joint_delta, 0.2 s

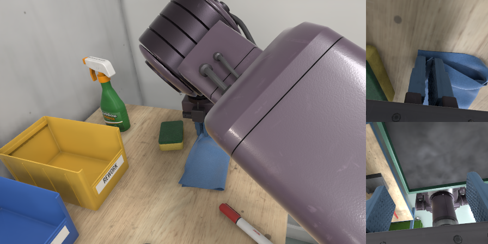R joints 104 38 -53 107 -87 109 -89, 567 17 1088, 0 0 -100, 0 -100 0, 94. L joints -44 127 23 74 133 -55 -9, 592 651 921, 1 2 -100, 9 -100 -2, 9. Torso joints 155. Camera 14 433 1385, 74 35 -57, 36 -93 -11

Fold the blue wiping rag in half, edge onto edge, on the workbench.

L501499499501499501502506
